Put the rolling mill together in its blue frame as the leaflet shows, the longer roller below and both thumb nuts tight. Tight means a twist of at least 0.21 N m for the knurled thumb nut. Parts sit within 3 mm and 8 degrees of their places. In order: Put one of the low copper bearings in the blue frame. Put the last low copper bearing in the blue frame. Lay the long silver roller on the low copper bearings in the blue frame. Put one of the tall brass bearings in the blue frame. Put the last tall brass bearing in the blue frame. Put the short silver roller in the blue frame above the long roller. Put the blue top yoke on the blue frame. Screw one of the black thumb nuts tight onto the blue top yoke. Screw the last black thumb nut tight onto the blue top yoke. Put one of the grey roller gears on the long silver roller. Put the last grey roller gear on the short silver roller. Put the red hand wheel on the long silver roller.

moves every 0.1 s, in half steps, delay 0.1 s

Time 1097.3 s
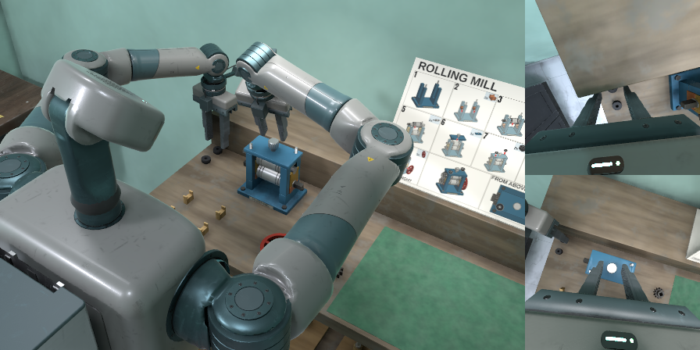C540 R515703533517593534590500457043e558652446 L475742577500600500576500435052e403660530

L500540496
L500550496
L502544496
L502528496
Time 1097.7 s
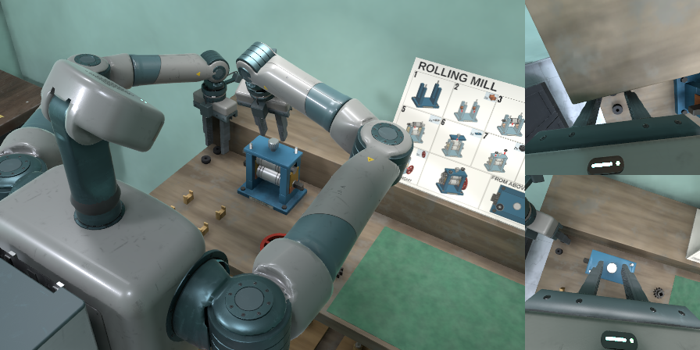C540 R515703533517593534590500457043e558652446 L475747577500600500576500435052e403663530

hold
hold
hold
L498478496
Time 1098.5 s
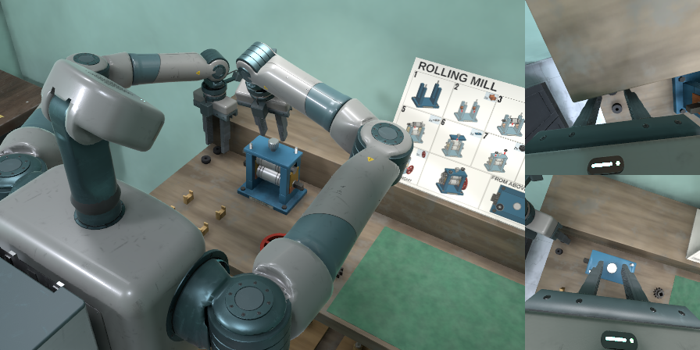C540 R515703533517593534590500457043e558652446 L475745577500600500576500435052e403662530

hold
hold
hold
hold
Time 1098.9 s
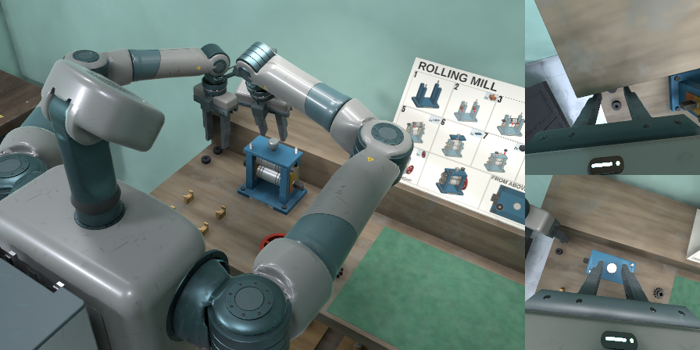C540 R515704533517593534590500457043e558652446 L475742577499600500576500435052e403660530

L498518496
L498538498500502500500
L498550498
L500544498
L500528496
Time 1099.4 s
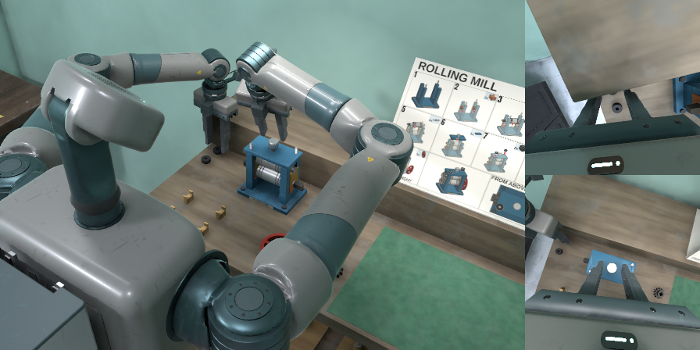C540 R515703533517593534590500457043e558652446 L475747577499600500576500435052e404663530

hold
hold
hold
L500480498
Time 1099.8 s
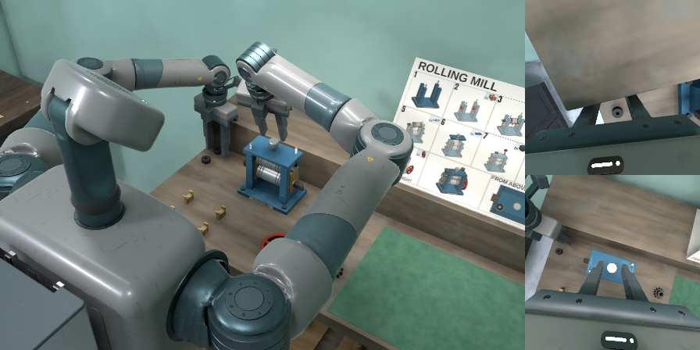C540 R515703533517593534590500457043e558652446 L475751577499600500576500435052e404665530

L500460498e514482499
L502448498e514476499
L500450498e516480499
L500466496500500500500e518488499
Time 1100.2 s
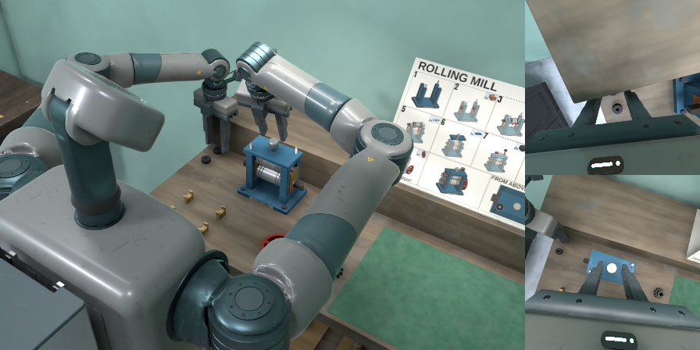C540 R515703533517593534590500457043e558653446 L475745577500600500576500435052e404662530

L500482498e522498499
hold
hold
hold
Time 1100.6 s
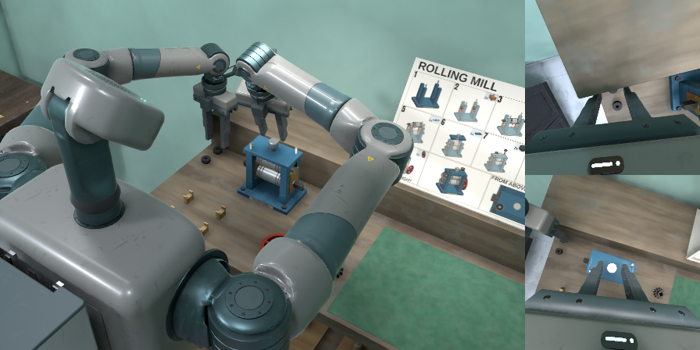C540 R515703533517593534590500457043e558652446 L475742578500600500576500435052e403660530

L500520494
L500540494
L498550494
L498544496
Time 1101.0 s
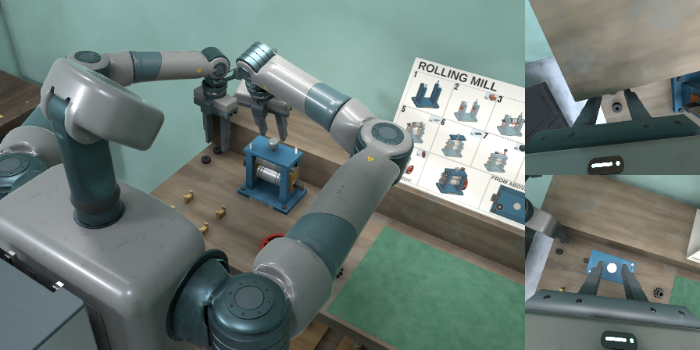C540 R515703533517593534590500457043e558652446 L475745577500600500576500435052e404661530

L498526498
hold
hold
hold
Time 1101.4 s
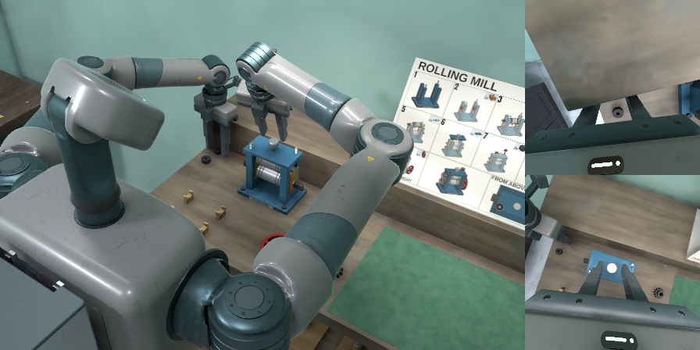C540 R515703533517593534590500457043e558652446 L475751577500600500576500435052e404664530

L500478496
L502460496
L502446496
L500452496
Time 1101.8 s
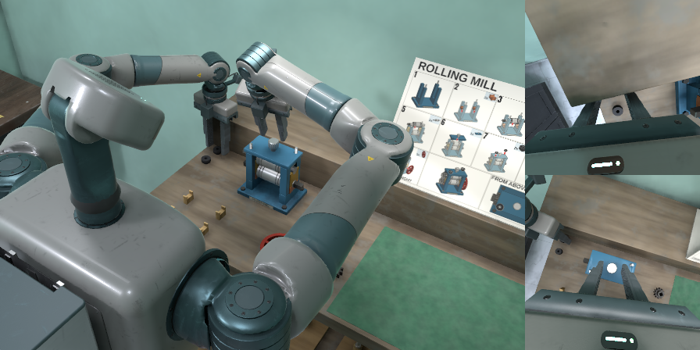C540 R515704533517593534590500457043e558652446 L475747578500600500576500435052e404663530

L500466496502500500500
hold
hold
hold
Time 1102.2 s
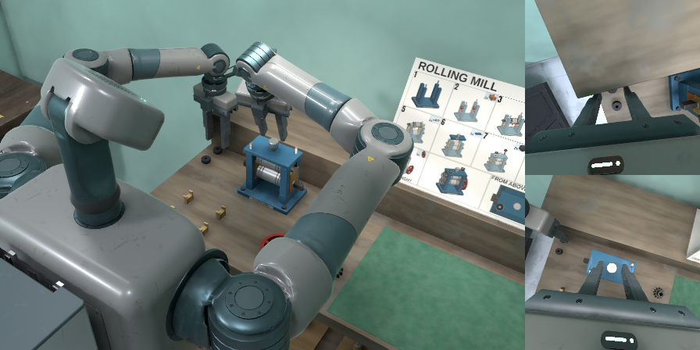C540 R515703533517593534590500457043e558652446 L475742577500600501576500435052e403660530

hold
L498520496
L496542496
L498552496
L500546496
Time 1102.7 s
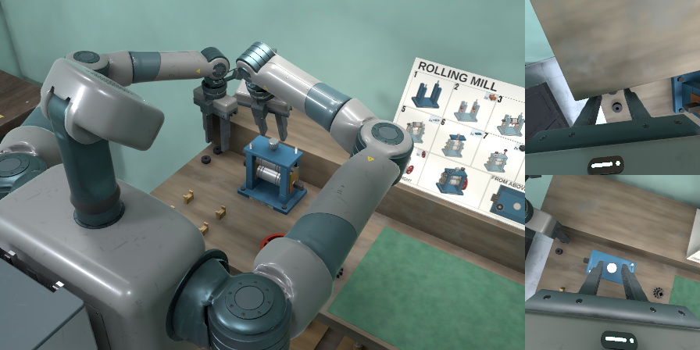C540 R515703533517593534590500457043e558652446 L475746577500600500576501435052e403661530

L502528496
hold
hold
hold
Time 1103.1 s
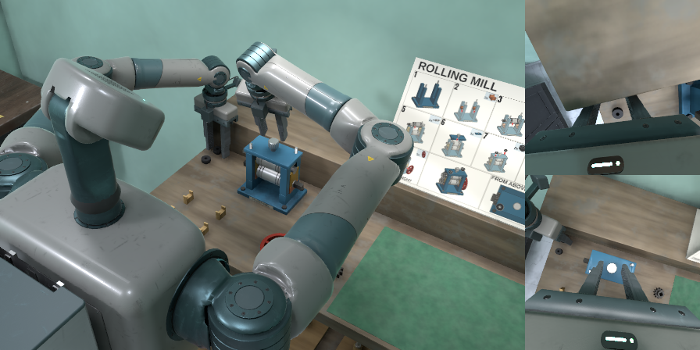C540 R515703533517593534590500457043e558652446 L475751577500600500576500435052e404664530

L498478496
L498460494
L500448494
L500452494498500500500
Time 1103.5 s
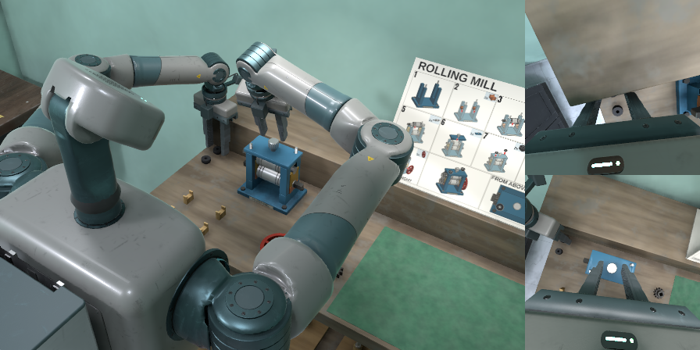C540 R515704533517593534590500457043e558652446 L475747577500600501576501435052e403663530

L498468496
hold
hold
hold
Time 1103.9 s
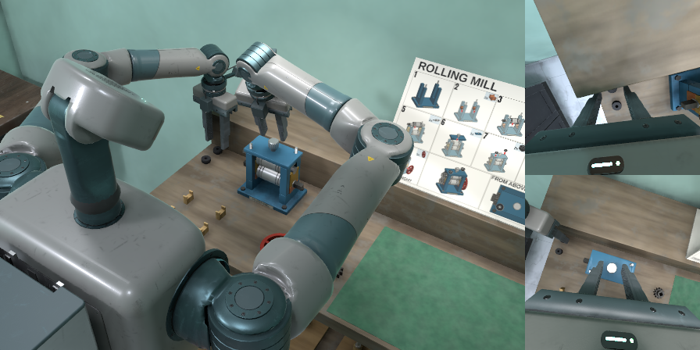C540 R515703533517593534590500457043e558652446 L475743577500600500576500435052e403660530

L500520498
L500540498
L500550498
L498542498
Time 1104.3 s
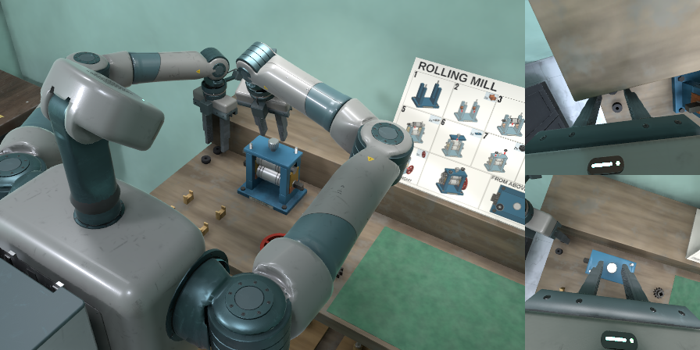C540 R515703533517593534590500457043e558652446 L475746577500600499576500435052e403662530

L498526496
hold
hold
hold
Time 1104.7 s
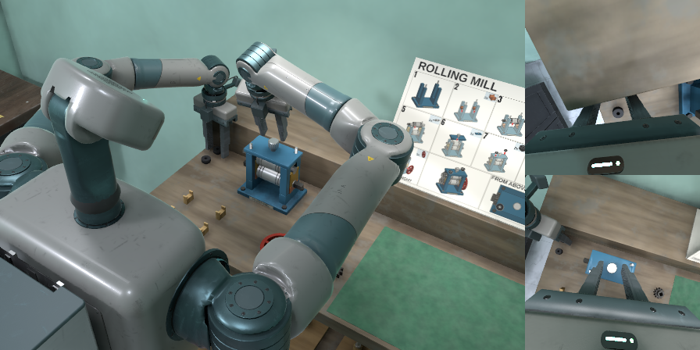C540 R515703533517593534590500457043e558652446 L474751577500600500576500435052e404665530

L500478496
L500458496
L500446496
L500450496
L500466496
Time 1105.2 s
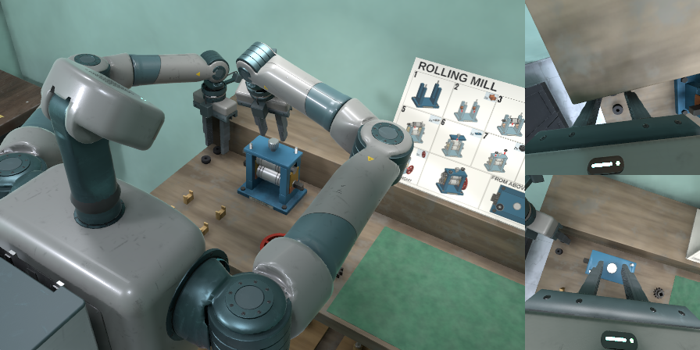C540 R515703533517593534590500457043e558652446 L474746577500600500576500435052e403662530

hold
hold
hold
hold
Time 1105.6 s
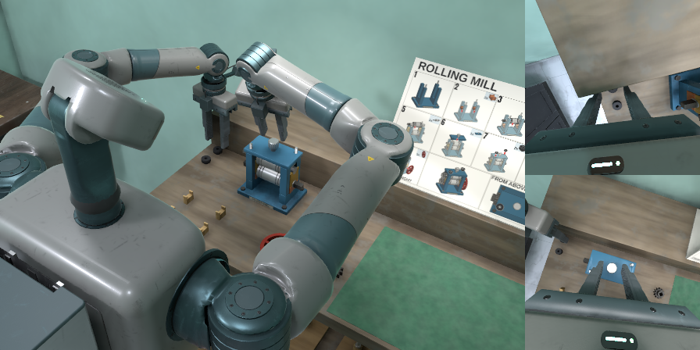C540 R515703533517593534590500457043e558652446 L475742577500600500576500435052e403660530

L500520496
L502540496502500500500
L502552496
L502544498
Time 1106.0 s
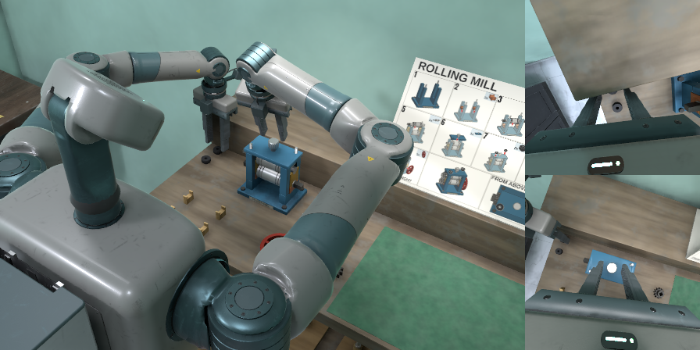C540 R515703533517593534590500457043e558652446 L475746577500600500576500435052e403662530

L500528496
hold
hold
hold
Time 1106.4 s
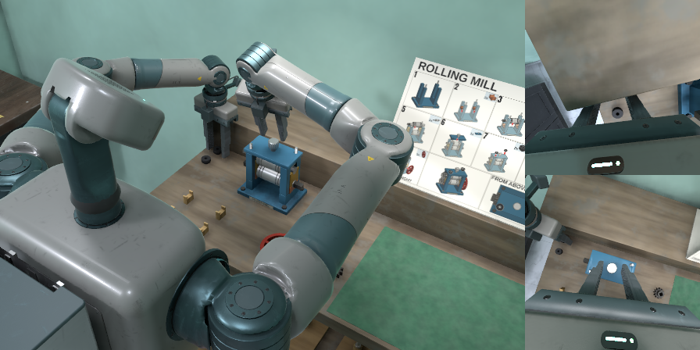C540 R515703533517593534590500457043e558652446 L475751577500600500576500435052e404665530

L500478498
L500460498
L500448498
L498454498
L498470496
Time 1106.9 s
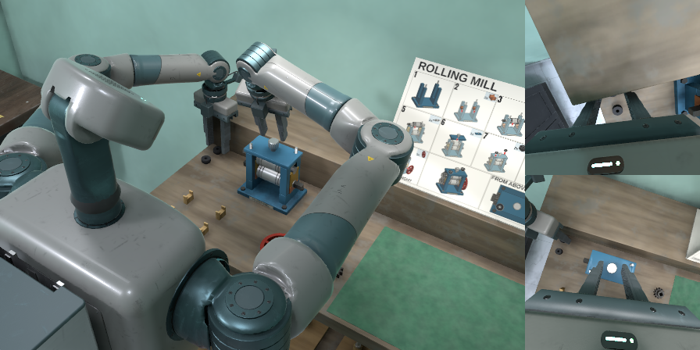C540 R515703533517593534590500457043e558652446 L475746578500600501576500435052e403662530

hold
hold
hold
L498518496
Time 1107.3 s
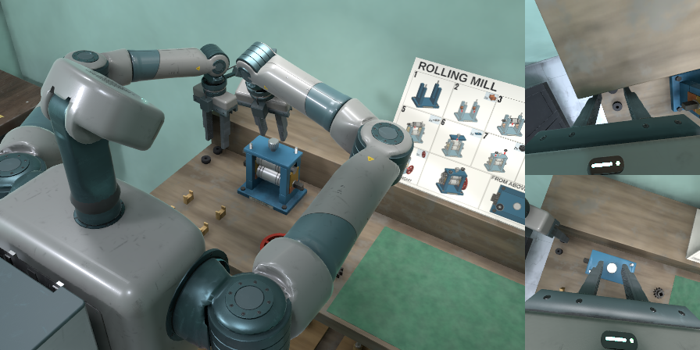C540 R515703533517593534590500457043e558652446 L475743578500600500576500435052e403661530

L498538496
L498548496
L500542494
L500526494
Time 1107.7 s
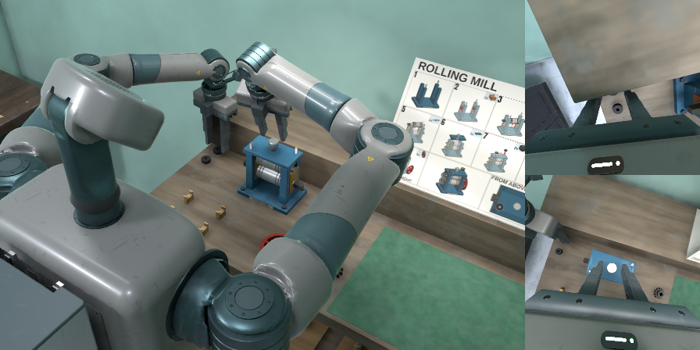C540 R515703533517593534590500457043e558652446 L475747578500600500576500435052e403663530

hold
hold
hold
L500480496e518490499
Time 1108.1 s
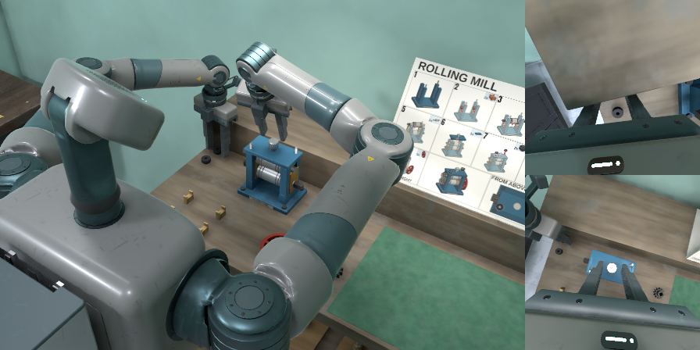C540 R515703533517593534590500457043e558652446 L475751577500600500576500435052e404665530

L498462494
L498450496
L498454494498500500500
L500468496
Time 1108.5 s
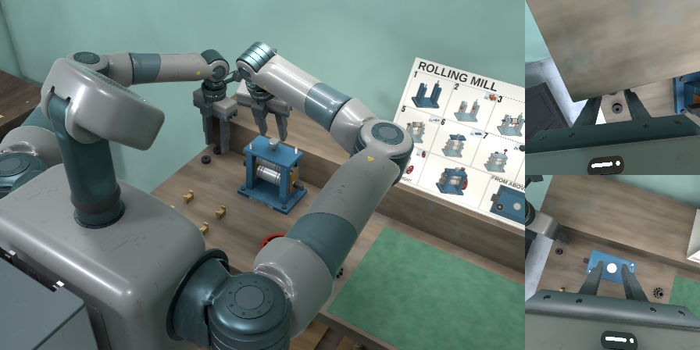C540 R515703533517593534590500457043e558652446 L475746577500600501576500435052e403662530

hold
hold
hold
L500518498
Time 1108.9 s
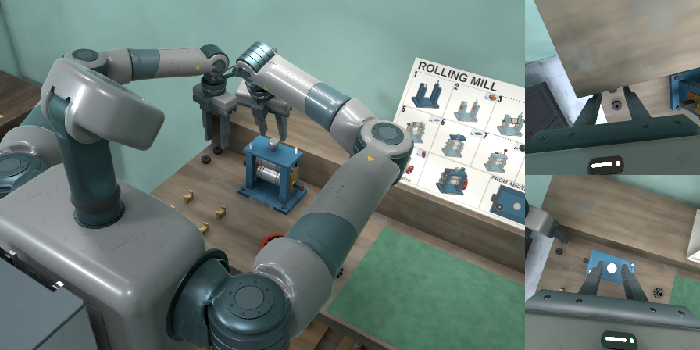C540 R515704533517593534590500457043e558652446 L475742577500600499576500435052e403660530

L500536498
L498548498
L498542496
L498526496502500500500
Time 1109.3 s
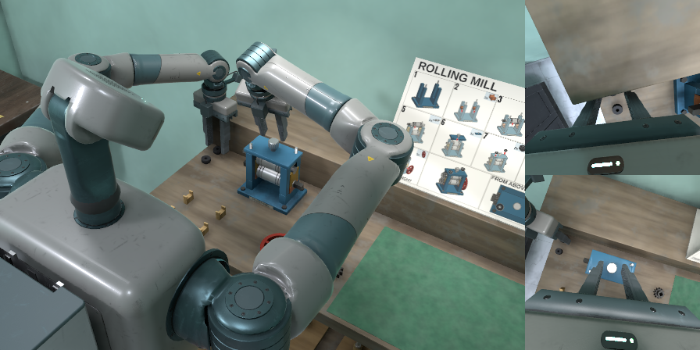C540 R515704533517593534590500457043e558652446 L475748577500600499576500435052e404662530

hold
hold
hold
L500480496
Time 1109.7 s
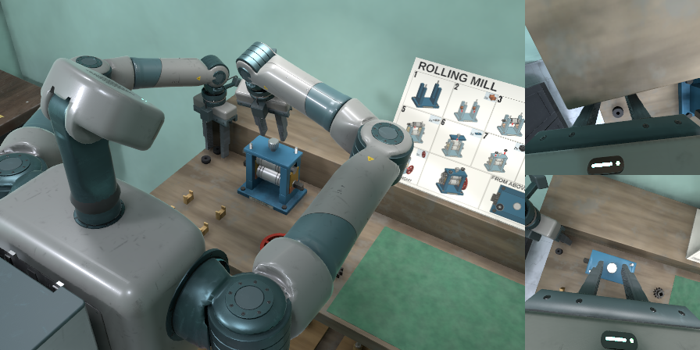C540 R515703533517593534590500457043e558652446 L474751577500600500576500435052e404664530

L500460496
L502446496
L502450496
L502466496
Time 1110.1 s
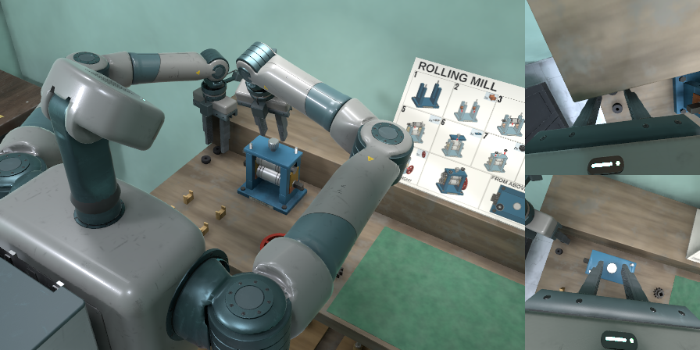C540 R515703533517593534590500457043e558652446 L475745577500600500576500435052e403662530

hold
hold
hold
L500520498
L498540498
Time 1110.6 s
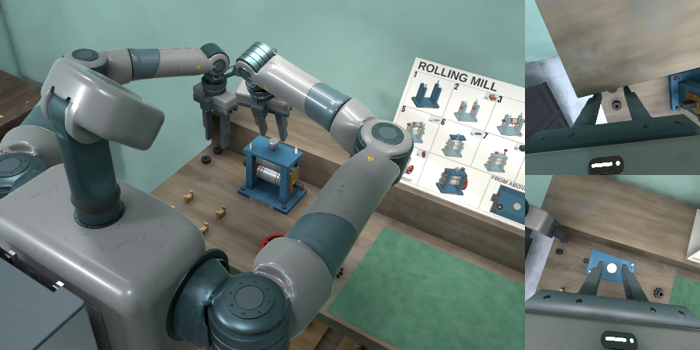C540 R515704533517593534590500457043e558652446 L475742577500600500576500435052e403660530

L498550496
L500544496
L500528496
hold
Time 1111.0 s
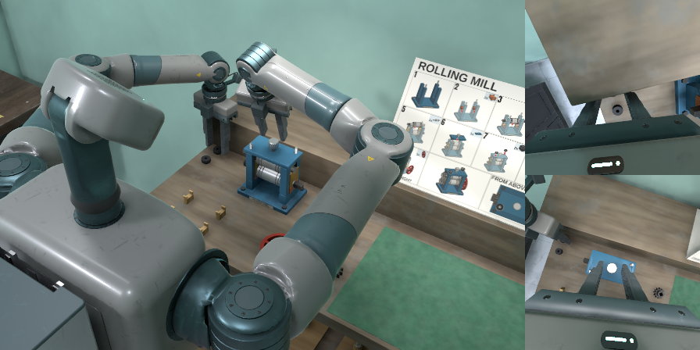C540 R515704533517593534590500457043e558652446 L475749577500600500576500435052e404663530

hold
hold
hold
L500478496
L498460496
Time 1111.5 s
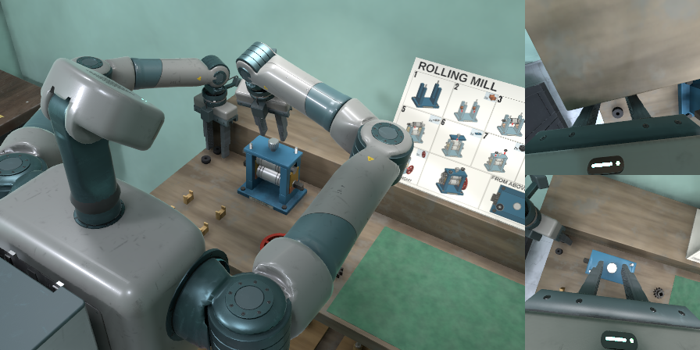C540 R515703533517593534590500457043e558652446 L475751577500600500576500435052e404664530

L500448496
L500454496
L500470496
hold
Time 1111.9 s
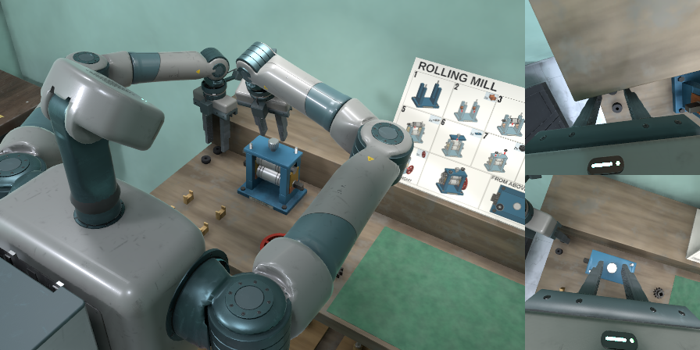C540 R515703533517593534590500457043e558652446 L475745577500600500576500435052e403661530

hold
hold
L498518498
L500538498
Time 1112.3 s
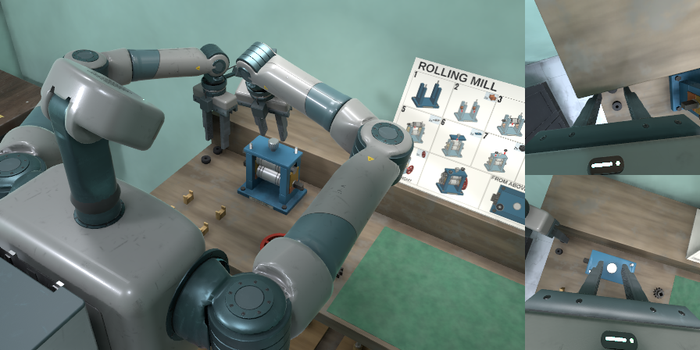C540 R515703533517593534590500457043e558652446 L475742577500600500576500435052e403660530

L498550498
L500544498
hold
L500512496
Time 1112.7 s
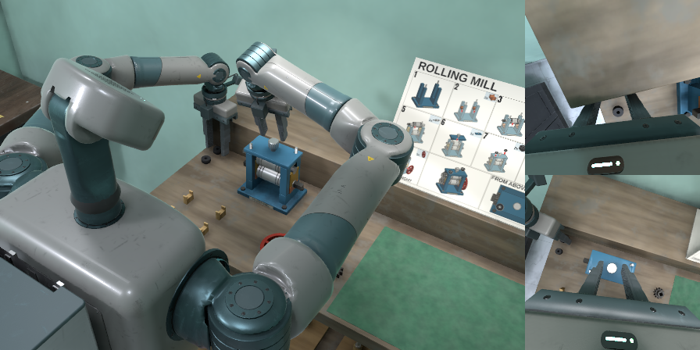C540 R515704533517593534590500457043e558652446 L475750578500600500576500435052e404664530

hold
hold
hold
L500478496
L500458494
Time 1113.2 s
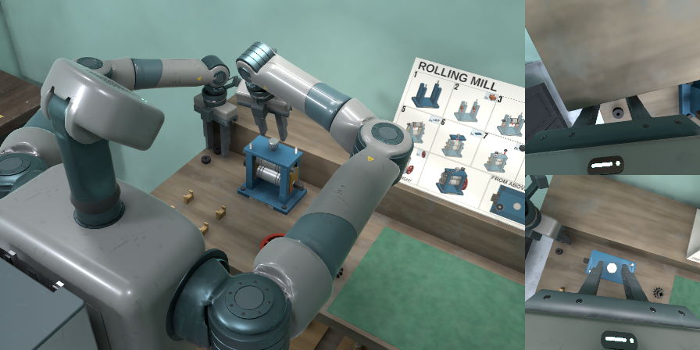C540 R515703533517593534590500457043e558652446 L475751578500600500576500435052e404665530

L502444494
L500450492
L500466492
hold
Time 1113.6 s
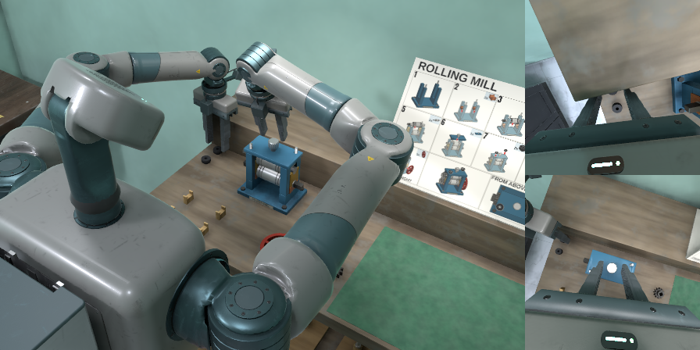C540 R515703533517593534590500457043e558652446 L475744577500600500576500435052e403661530

hold
hold
hold
L498520498
L498542498
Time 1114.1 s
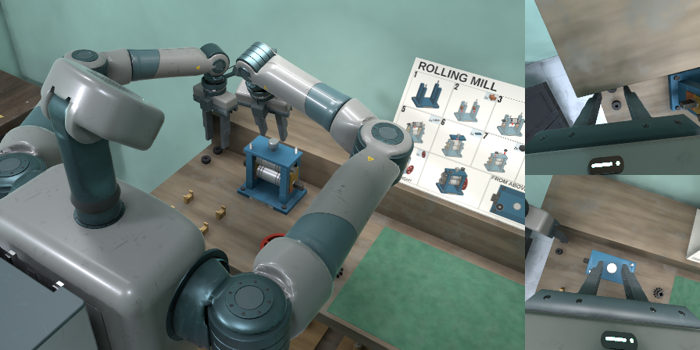C540 R515703533517593534590500457043e558652446 L475742577500600500576500435052e403660530

L498552498
L500546498
L498530496
hold
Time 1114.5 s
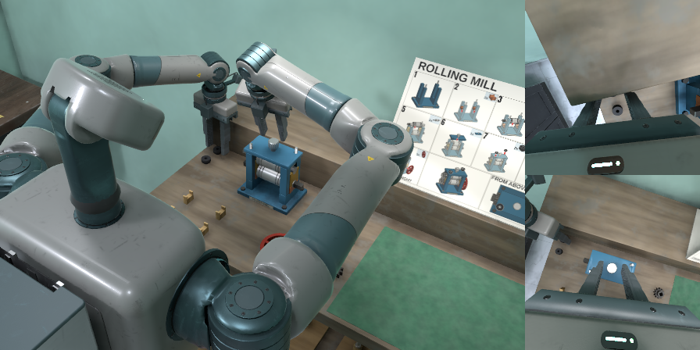C540 R515704533517593534590500457043e558652446 L475748577500600500576500435052e404664530

hold
hold
hold
L502478496
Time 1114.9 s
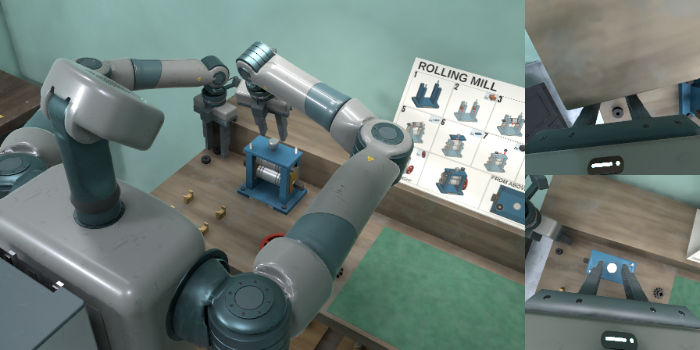C540 R515703533517593534590500457043e558652446 L474751577500600500576500435052e404665530

L502458496
L502446496
L502450496
L500468496
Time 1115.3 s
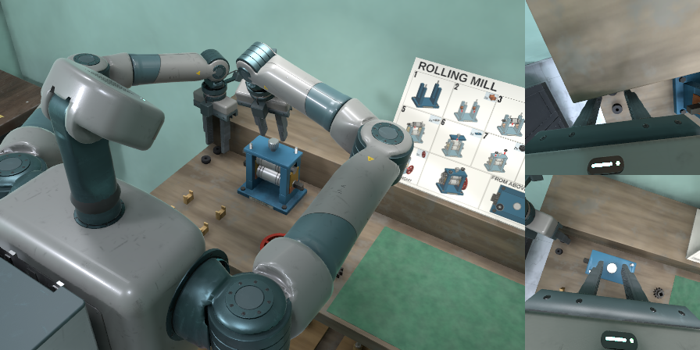C540 R515703533517593534590500457043e558652446 L475745577500600500576500435052e403663530

hold
hold
hold
L500518496e528510499
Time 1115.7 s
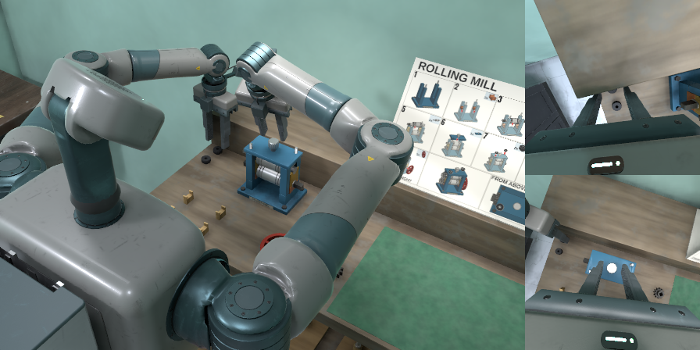C540 R515704533517593534590500457043e558652446 L475742577500600500576500435052e403661530

L500538498
L498548498
L498542498
L500526496
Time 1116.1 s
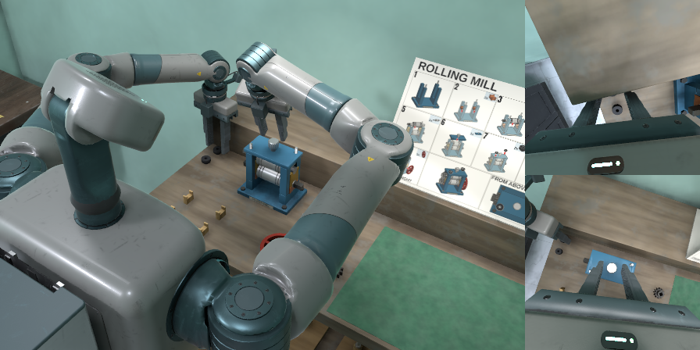C540 R515703533517593534590500457043e558652446 L475748577500600500576500435052e404662530

L500512496
hold
hold
hold
L498478498
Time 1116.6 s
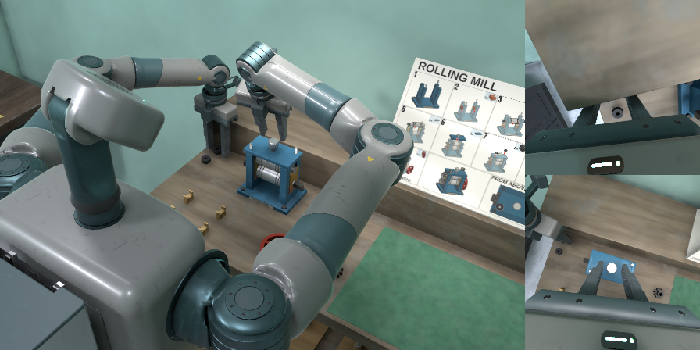C540 R515703533517593534590500457043e558652446 L475751577500600500576500435052e404664530

L498458498
L498448496
L498452494
L500468494
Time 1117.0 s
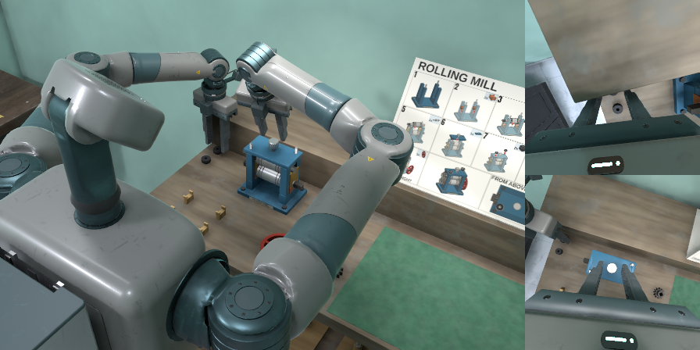C540 R515703533517593534590500457043e558652446 L475745578500600500576500435052e403662530

hold
hold
hold
L500520498
L500540498
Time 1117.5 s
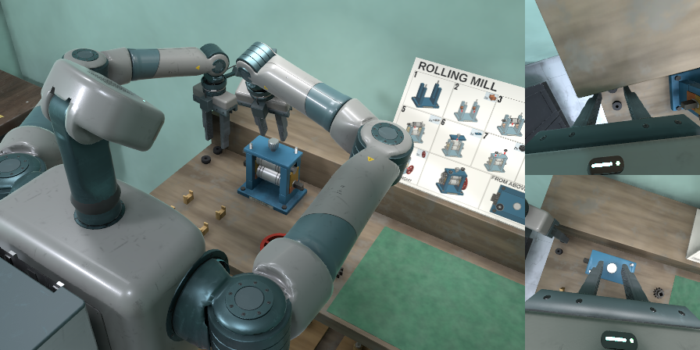C540 R515704533517593534590500457043e558652446 L475742577500600500576500435052e403660530

L498550498
L498544496
L498526496
hold
